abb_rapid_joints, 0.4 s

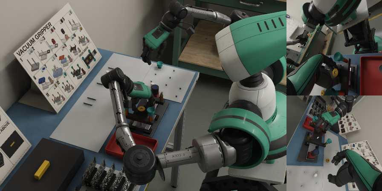R joints 86 67 -52 119 95 -76 -13, 478 -187 173, 14 -9 -99, 49 87 -1, 37, tips 15 21 124, 23 73 125, 7 73 126, -10 40 66, -21 39 59. L joints 94 39 -72 98 122 -88 -81, 440 46 110, 10 -15 -98, 75 66 -2, 25, tips 14 -28 124, 24 -67 126, 6 -68 126, -10 -40 65, -21 -39 58. Torso joints 190. Base. Camera 28 1088 1169, 27 -70 -66, -93 -36 0
T_ROB_R: MoveAbsJ [86.4,67.0,-52.0,118.7,94.7,-76.4,-12.8], vmax, fine, tool0;
T_ROB_R: g_MoveTo 36.6;
T_ROB_R: Set_thumb [15.2,21.2,124.3];
T_ROB_R: Set_index [23.4,72.8,125.0];
T_ROB_R: Set_middle [6.7,72.8,125.8];
T_ROB_R: Set_ring [-9.6,40.4,65.9];
T_ROB_R: Set_little [-21.4,38.9,59.2];
T_ROB_L: MoveAbsJ [93.9,39.4,-72.1,97.7,122.2,-87.7,-81.1], vmax, fine, tool0;
T_ROB_L: g_MoveTo 24.8;
T_ROB_L: Set_thumb [14.3,-27.9,124.3];
T_ROB_L: Set_index [24.0,-67.2,126.0];
T_ROB_L: Set_middle [6.0,-68.1,125.6];
T_ROB_L: Set_ring [-10.0,-39.6,65.0];
T_ROB_L: Set_little [-21.2,-39.2,58.5];
Set_torso [189.6];
Set_base [0.0,0.0,0.0];

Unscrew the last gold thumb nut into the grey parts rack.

T_ROB_R: MoveAbsJ [86.3,67.0,-52.0,118.7,94.7,-76.3,-12.8], vmax, fine, tool0;
T_ROB_R: g_MoveTo 36.8;
T_ROB_R: Set_thumb [15.3,20.9,124.3];
T_ROB_R: Set_index [23.4,72.7,125.0];
T_ROB_R: Set_middle [6.6,72.9,125.8];
T_ROB_R: Set_ring [-9.6,40.5,65.5];
T_ROB_R: Set_little [-21.2,38.8,59.2];
T_ROB_L: MoveAbsJ [93.6,43.2,-72.0,102.9,119.2,-81.0,-70.5], vmax, fine, tool0;
T_ROB_L: g_MoveTo 6.2;
T_ROB_L: Set_thumb [15.6,-37.5,122.0];
T_ROB_L: Set_index [23.1,-60.3,124.1];
T_ROB_L: Set_middle [6.0,-63.5,123.8];
T_ROB_L: Set_ring [-9.9,-40.2,63.6];
T_ROB_L: Set_little [-21.0,-39.2,57.3];
Set_base [0.0,0.1,0.0];
